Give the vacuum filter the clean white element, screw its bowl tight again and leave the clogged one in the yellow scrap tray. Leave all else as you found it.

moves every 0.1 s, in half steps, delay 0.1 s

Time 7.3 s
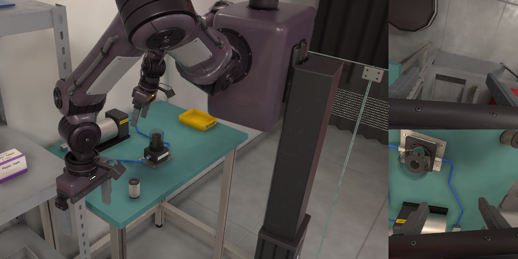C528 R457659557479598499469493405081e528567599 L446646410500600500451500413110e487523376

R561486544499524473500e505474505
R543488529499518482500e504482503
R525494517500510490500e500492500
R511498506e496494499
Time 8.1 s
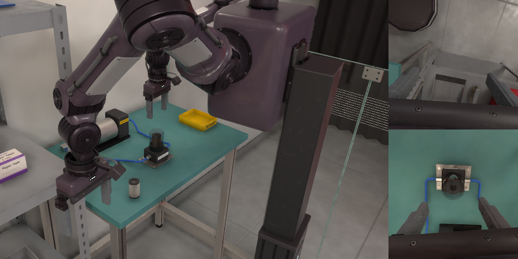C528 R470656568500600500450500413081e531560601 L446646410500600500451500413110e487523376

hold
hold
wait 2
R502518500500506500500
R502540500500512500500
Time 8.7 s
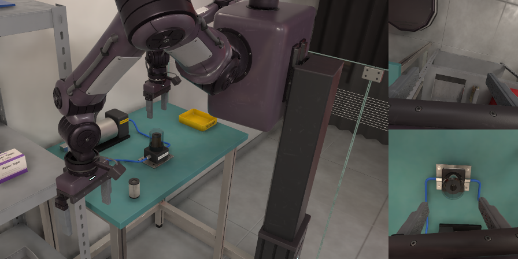C528 R470656568500600500450500414081e531560601 L446646410500600500451500413110e487523376

R504556501500516500500
R504564501500520500500
R504566501500522500500
R504566501500522502500
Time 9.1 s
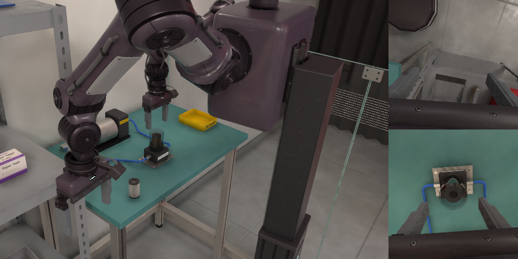C528 R470670568501600500438500421081e529567599 L446646410500600500451500413110e487523376

R504568501500522502500e488536488
R504566501500522500500
R502554500502518500500
R504540501502514502465
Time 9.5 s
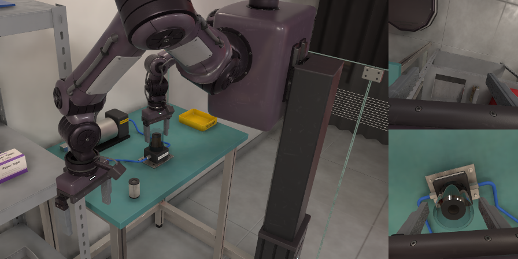C528 R470683568501600500427500432081e527575597 L446645410500600500451500413110e487523376

R504520501
hold
R502498500
hold
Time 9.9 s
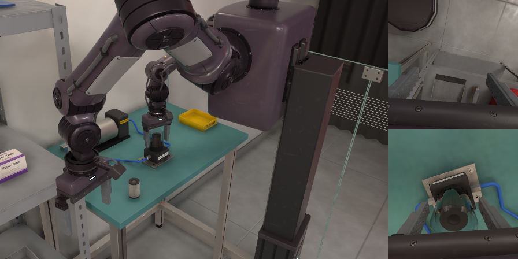C528 R471689568500600500423500436080e526579596 L446646410500600500451500413110e487523376

hold
hold
hold
hold
R504498501500454500500
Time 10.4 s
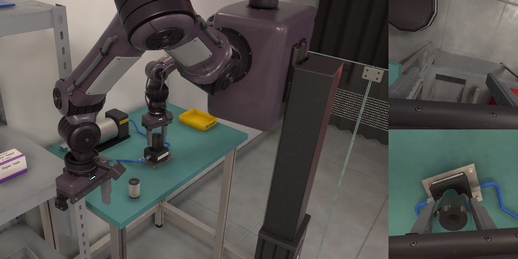C528 R470689568500600500423500436055e526579596 L446646410500600500451500413110e487523376

R504498501500408500500
R504498501500392500500
R504498501500390498500
R502498500500392498500e476472489
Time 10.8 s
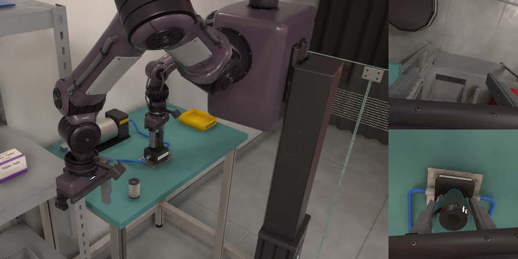C528 R470689568500600500468500405055e525576596 L446646410500600500451500413110e487523376

R504498501500392498500
R504498501500392498500e491494494
R504498501500392498500e498504498
R504498501500394500500e496504497
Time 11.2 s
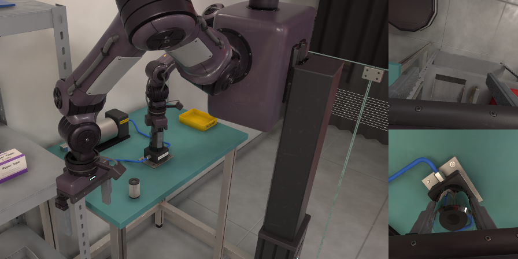C528 R470688568500600500549500413055e522571595 L446645410500600500451500413110e487523376

R504498501500394500500e491502494
R504498501500392500500e491502494
R504498501500392500500e496504497
R504498501502392500500e496504497
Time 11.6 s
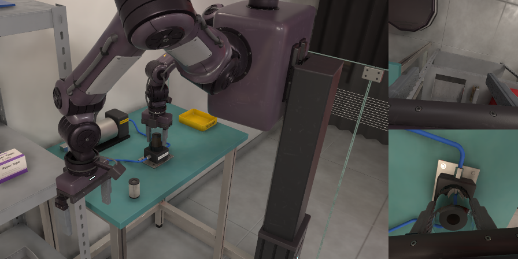C528 R470688568500600500597500477055e522571595 L446645410500600500451500413110e487523376

R504498501502392500500e496502497
R504498501500392500500e496502497
R504498501500394500500
R504498501500394500500e496498497 L504498501
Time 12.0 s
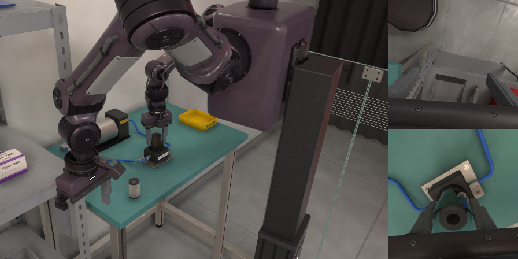C528 R470688568500600500583500556055e522572595 L446646410500600500451500413110e487523376

R504498501500392500500e504510501
R504498501500392500500e502504500
R504498501500392500500e496496497
R504498501500392500500e496498497
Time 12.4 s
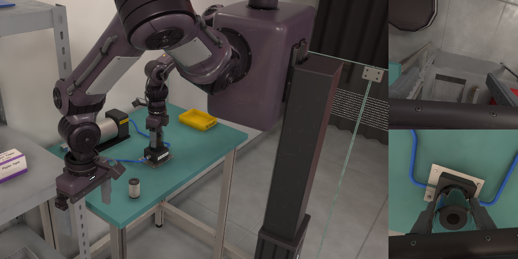C528 R470688568500600500515500599055e522572594 L446646410500600500451500413110e487523376

R504498501500394500500e502500500
R504498501500392500500e496500497
R504498501500392500500e496498497
R504500501500392500500e502500500
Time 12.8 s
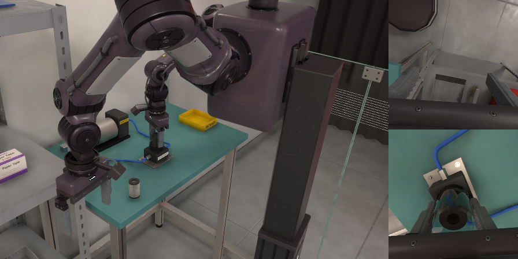C528 R470688568500600500437500578055e521571594 L446646410500600500451500413110e487523376

R504500501500394500500
R504500501500394500500e485484491
R504500503498400500500
R504500503498438500500
